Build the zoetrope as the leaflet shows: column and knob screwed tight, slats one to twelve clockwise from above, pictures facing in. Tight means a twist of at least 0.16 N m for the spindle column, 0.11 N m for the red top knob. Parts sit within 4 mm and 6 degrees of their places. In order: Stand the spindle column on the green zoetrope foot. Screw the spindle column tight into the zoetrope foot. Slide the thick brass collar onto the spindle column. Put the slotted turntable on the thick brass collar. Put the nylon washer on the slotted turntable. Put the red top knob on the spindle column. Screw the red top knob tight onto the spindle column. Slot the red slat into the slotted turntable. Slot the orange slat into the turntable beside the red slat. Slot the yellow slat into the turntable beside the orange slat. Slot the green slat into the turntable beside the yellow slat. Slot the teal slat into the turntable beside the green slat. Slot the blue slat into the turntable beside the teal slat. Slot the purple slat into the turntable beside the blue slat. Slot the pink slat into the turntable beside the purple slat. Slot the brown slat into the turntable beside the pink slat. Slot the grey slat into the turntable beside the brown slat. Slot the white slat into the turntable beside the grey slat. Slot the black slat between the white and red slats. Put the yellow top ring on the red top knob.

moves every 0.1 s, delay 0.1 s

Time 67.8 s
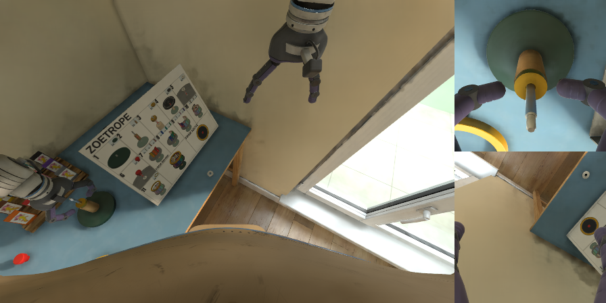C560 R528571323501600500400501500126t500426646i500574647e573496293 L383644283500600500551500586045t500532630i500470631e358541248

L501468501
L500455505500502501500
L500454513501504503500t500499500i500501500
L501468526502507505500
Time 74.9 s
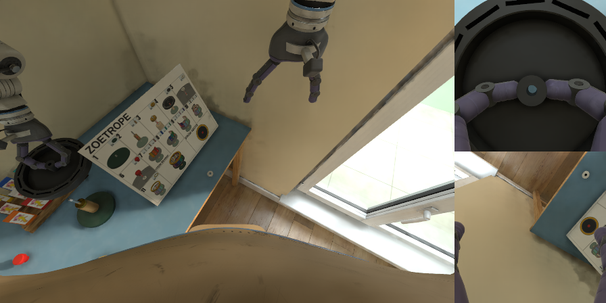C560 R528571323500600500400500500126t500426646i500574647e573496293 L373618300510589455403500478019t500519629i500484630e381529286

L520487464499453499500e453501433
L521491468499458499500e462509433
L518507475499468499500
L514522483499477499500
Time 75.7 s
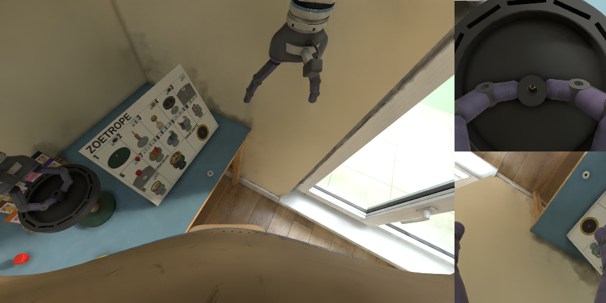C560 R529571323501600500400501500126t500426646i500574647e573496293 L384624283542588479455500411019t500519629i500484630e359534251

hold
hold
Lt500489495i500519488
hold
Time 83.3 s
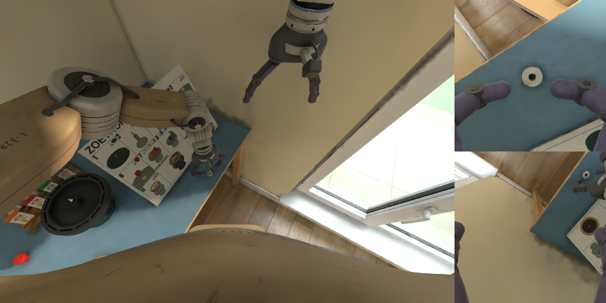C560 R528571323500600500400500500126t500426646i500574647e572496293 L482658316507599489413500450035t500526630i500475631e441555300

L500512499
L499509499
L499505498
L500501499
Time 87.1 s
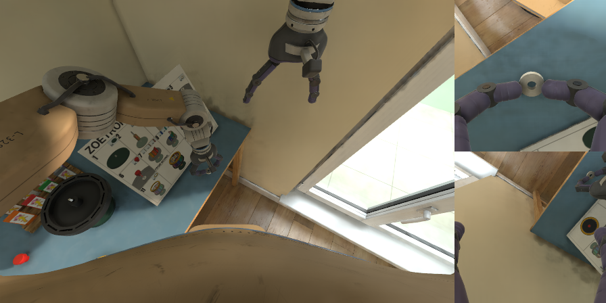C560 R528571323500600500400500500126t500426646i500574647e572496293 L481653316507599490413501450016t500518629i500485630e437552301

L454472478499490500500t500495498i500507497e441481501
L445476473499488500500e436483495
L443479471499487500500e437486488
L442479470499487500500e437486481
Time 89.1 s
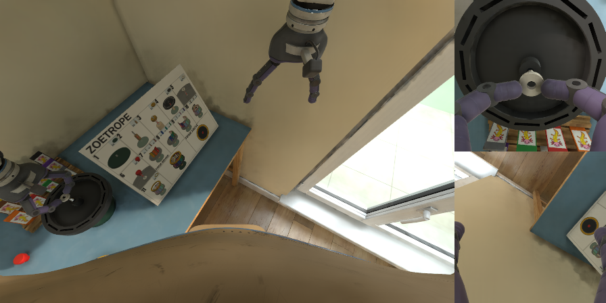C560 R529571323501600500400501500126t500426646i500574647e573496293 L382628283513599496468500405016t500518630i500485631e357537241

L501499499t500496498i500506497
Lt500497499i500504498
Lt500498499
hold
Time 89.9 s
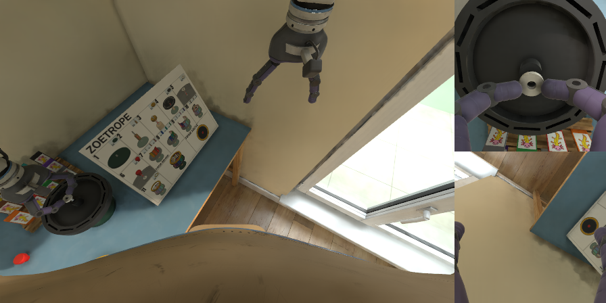C560 R529571323501600500400501500126t500426646i500574647e573496293 L382630284512599496468500405016t500518630i500485631e357537242

L502498499
L504498499
L504499500
L502501500
L501503499
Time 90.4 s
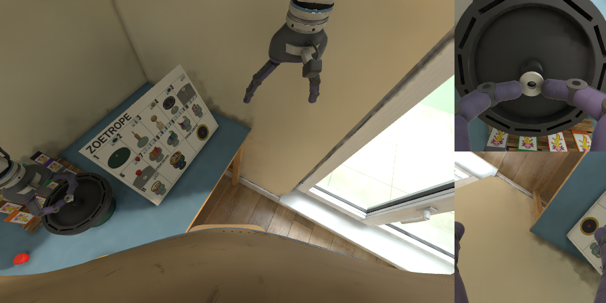C560 R529571323501600500400501500126t500426646i500574647e573496293 L383630284512599496468500405016t500518630i500485631e357537242

L501504498
L501504499
L501503499
L501502499
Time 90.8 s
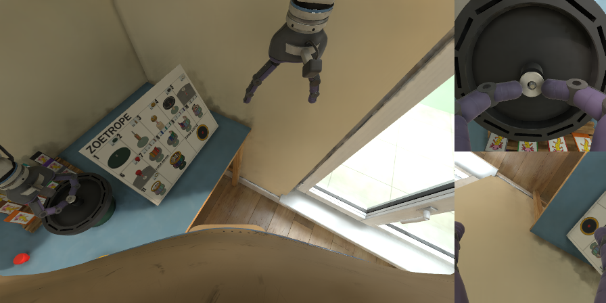C560 R528571323501600500400501500126t500426646i500574647e573496293 L383632284512599496468500405016t500518630i500485630e357537243

L501503499
L501503499
L501498499t500497499
hold
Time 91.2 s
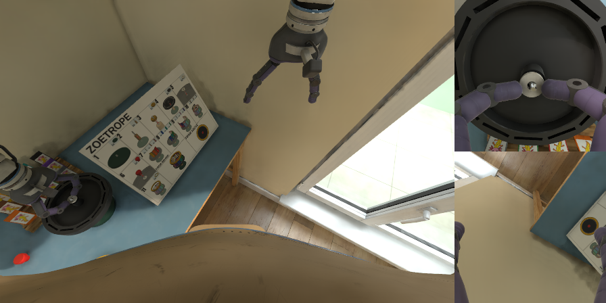C560 R528571323500600500400500500126t500426646i500574647e573497293 L383633284512599496468500405016t500518630i500485630e357537244

hold
hold
hold
L501498499
L501494499
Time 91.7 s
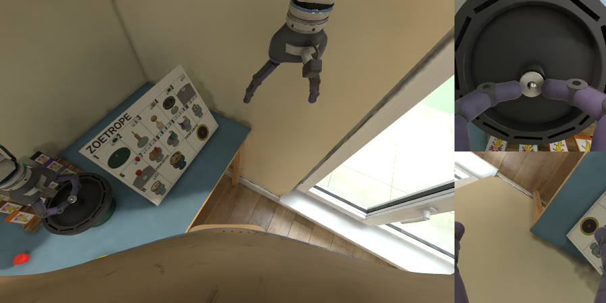C560 R529571323501600500400501500126t500426646i500574647e573496293 L383633284512599496468500405016t500518630i500485630e357537243

L501489499
L501487499
L501488500
L501492499
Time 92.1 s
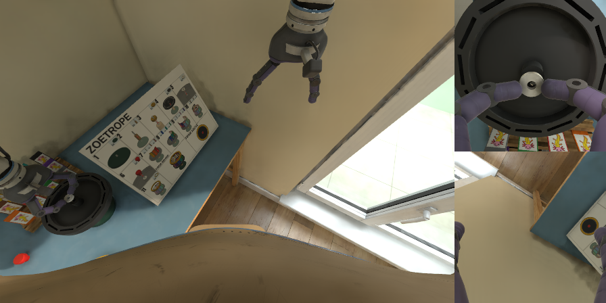C560 R529571323501600500400501500126t500426646i500574647e573496293 L383629284512599496468500405016t500518630i500485630e357537242

L501496499
hold
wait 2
L501500499
L500501498
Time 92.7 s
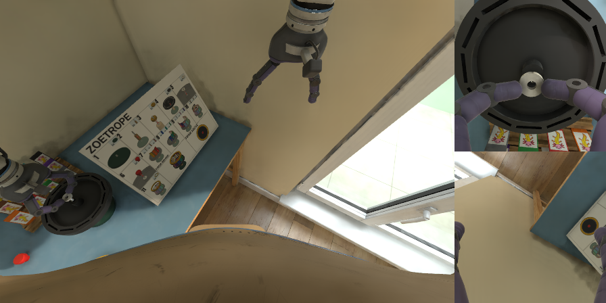C560 R528571323501600500400501500126t500426646i500574647e573496293 L383628284512599496468500405016t500518630i500485630e357537242

L500502498
L501503498
L501504499
L501504499
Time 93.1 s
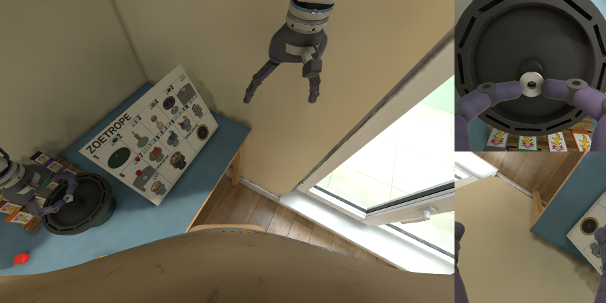C560 R528571323501600500400501500126t500426646i500574647e573496293 L383630284512599496468500405016t500518630i500485630e357537242

L501503499
L501503499
L501504499
L501504499
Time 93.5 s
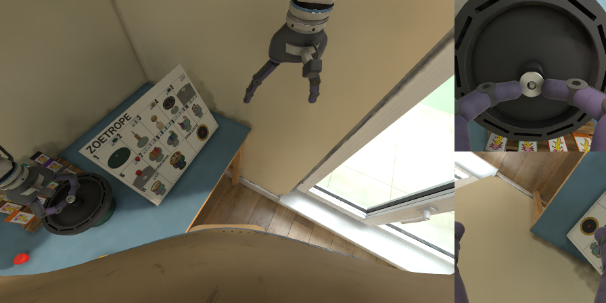C560 R529571323501600500400501500126t500426646i500574647e573496293 L383632284512599496468500405016t500518630i500485630e357537243

L501503499
L501503499
hold
hold
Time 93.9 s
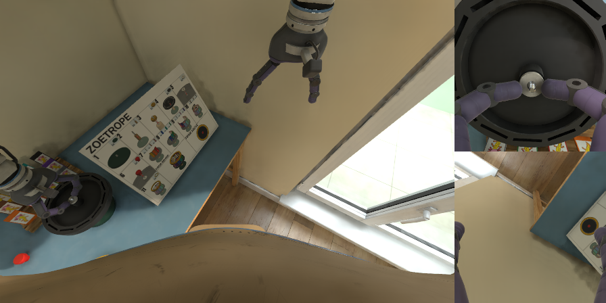C560 R529571323501600500400501500126t500426646i500574647e573496293 L383634284512599496468500405016t500518630i500485630e357538244

hold
Lt500499499i500502499
L501498499t500500499i500501500
Lt500502500i500498500
L501496499t500505500i500495500
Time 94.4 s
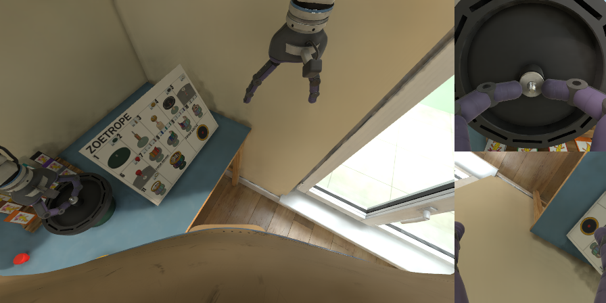C560 R529571323501600500400501500126t500426646i500574647e573496293 L383634284512599496468500405016t500518630i500485630e357538244

L501490499t500509501i500489500
L501482499t500507500
L501475499
L501471499t500501500
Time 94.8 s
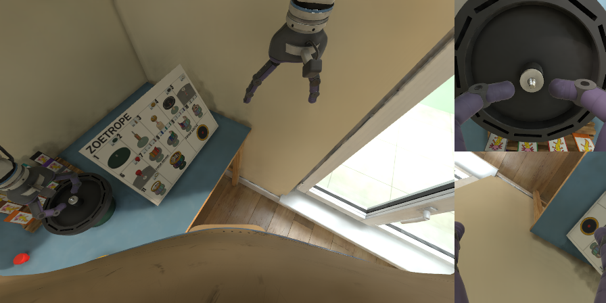C560 R529571323501600500400501500126t500426646i500574647e573496293 L383631284512599496468500405033t500526630i500477631e357537242

L501475498
L501481498
L500489499
hold
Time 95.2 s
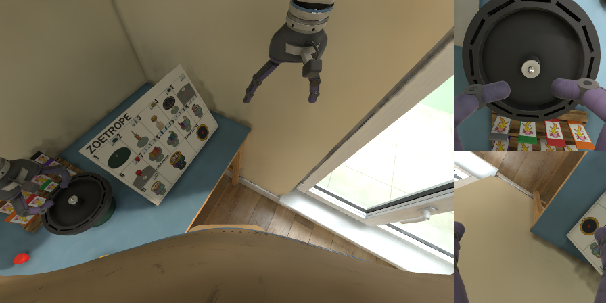C560 R529571323501600500400501500126t500426646i500574647e573496293 L383621283512599497468501405036t500527630i500474631e356536239

hold
hold
hold
hold
B498501505
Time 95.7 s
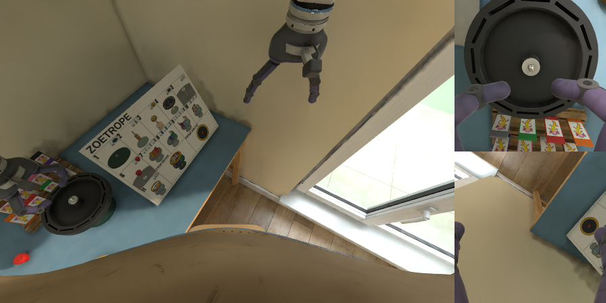C560 R529571323501600500400501500126t500426646i500574647e573496293 L383620284512599496468500405036t500527630i500474631e356536239

B493502519
B487503537
B482504549
B481505550
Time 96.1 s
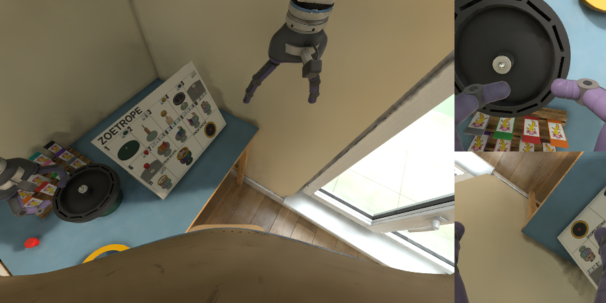C560 R528571322500600500400500500126t500426646i500574647e574496292 L382620283512599496468500405036t500527630i500474631e357536242

B485505542
B491503526
hold
L503498501
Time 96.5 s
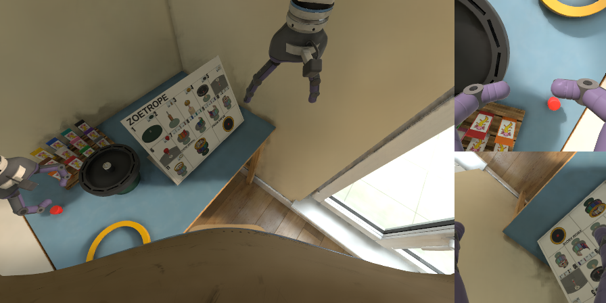C560 R529571324501600500400501500126t500426646i500574647e574497294 L383620284512599497468501405036t500527630i500474631e357536241

hold
hold
hold
hold
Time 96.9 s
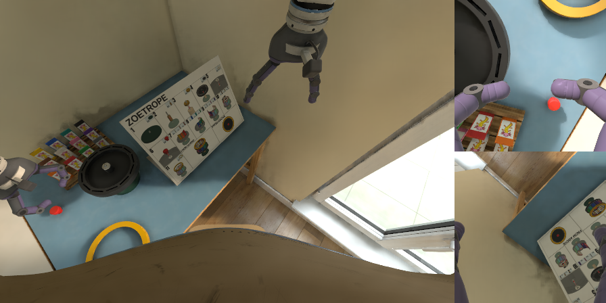C560 R528571323501600500400501500126t500426646i500574647e573496293 L383620283512599496468500405036t500527630i500474631e356536239

hold
L500499500
L493505503500497501500
L484513507501492502500
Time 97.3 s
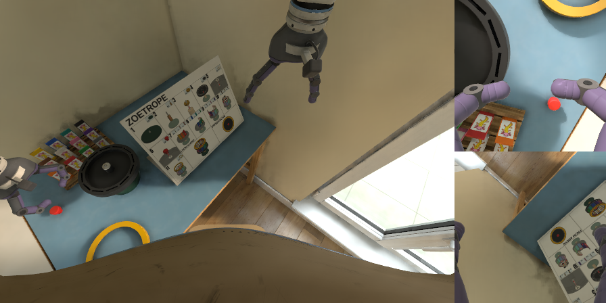C560 R529571323500600500400500500126t500426646i500574647e573497293 L382620284512599496469500405036t500527630i500474631e356536239

L472523511501487503500
L462531510501484504500
L455536503501482505500
L455537495501481506500
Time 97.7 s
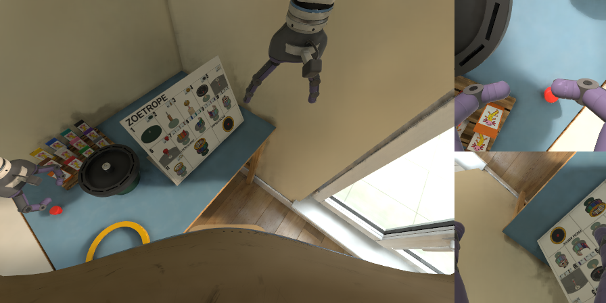C560 R528571323500600500400500500126t500426646i500574647e573496293 L369632288509600498488499401036t500527630i500474631e357537242

L460534488501482506500
L466529483501485505500
L474521483501488504500
L482513487501492503500
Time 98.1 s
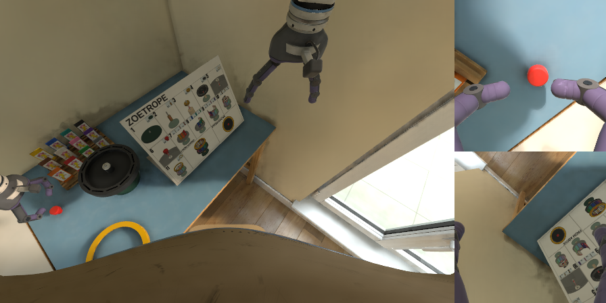C560 R529571323500600500400500500126t500426646i500574647e573496293 L353646283502600500511499401036t500527630i500474631e357540243

L491506492
L498501497500499501500
hold
L501498499
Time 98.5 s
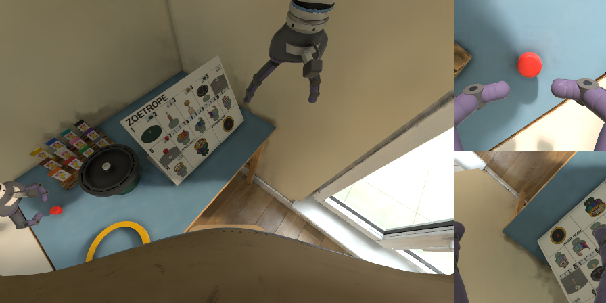C560 R529571323500600500400500500126t500426646i500574647e573497293 L349649281500600500517500401036t500527630i500474631e357540242

hold
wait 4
L501498498t500501502i500498502
Lt500511510i500488510
L501498499t500529516i500471516
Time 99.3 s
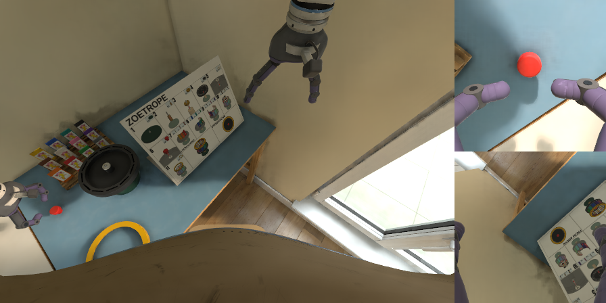C560 R529571323501600500400501500126t500426646i500574647e573497293 L349649281500600500517500401037t500527631i500474631e357540242

Lt500536513i500464513
Lt500530505i500470506
Lt500520499i500479500
Lt500510499
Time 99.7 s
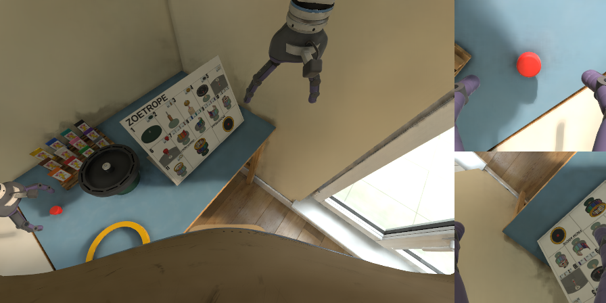C560 R529571323501600500400501500126t500426646i500574647e573497293 L349649281500600500517500401111t500564647i500436647e357540242

hold
Li500499500
Lt500488500i500513500
L501499500i500513500
L502500500t500489499i500511499
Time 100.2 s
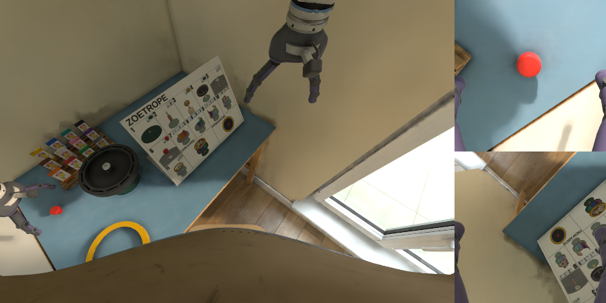C560 R529571323501600500400501500126t500426646i500574647e573497293 L349649281500600500517500401125t500571647i500429647e357540242

Lt500493499i500511499
L502500499t500494500i500512500
L502501499t500495500i500513500
L502501500t500494500i500513500
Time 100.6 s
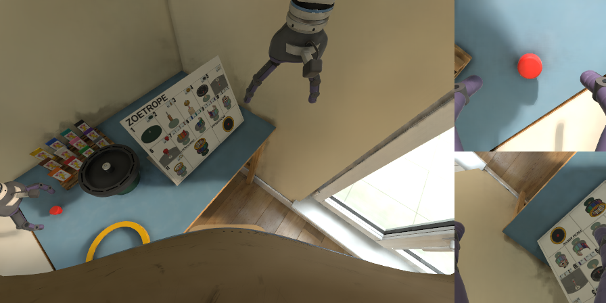C560 R529571323501600500400501500126t500426646i500574647e573497293 L349650281500600500517500401095t500558646i500446646e357541243

L502501500t500493500i500513500
L502504500t500492500i500512500
L502510499t500492500i500512500
L501513499t500499500i500505500
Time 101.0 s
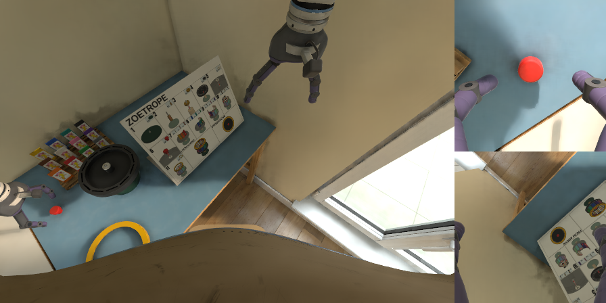C560 R529571323501600500400501500126t500426646i500574647e573496293 L350651281500600500517500401071t500549646i500461646e357541244

L501511499t500499500i500505500
L501507499t500497500i500505500
L501503499t500495500
Lt500495500i500505500
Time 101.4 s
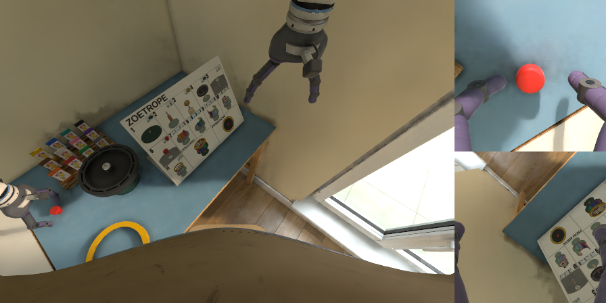C560 R529571323501600500400501500126t500426646i500574647e573497293 L350657281500600500517500401060t500545646i500469646e358544247

L501499499t500495500i500505500
Lt500495500i500505500
Lt500495500i500505500
Lt500495500i500505500
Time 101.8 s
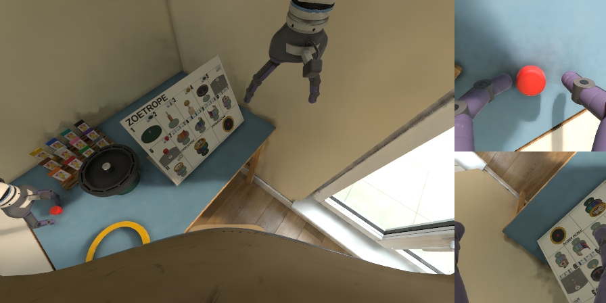C560 R529571323501600500400501500126t500426646i500574647e573496293 L350657281500600500517500401048t500539646i500475646e358544247

Lt500495500i500505500
Lt500495500i500504500
Lt500495500i500505500
Lt500495500i500505500
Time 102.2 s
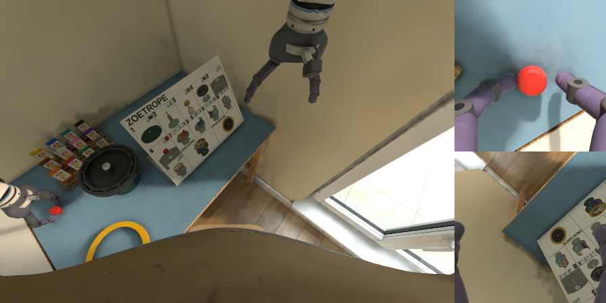C560 R529571323501600500400501500126t500426646i500574647e573496293 L350657281500600500517500401036t500533646i500480646e358544247

Lt500495500i500505500
Lt500495500i500505500
Lt500495500i500505500
L501497499t500490497i500514494
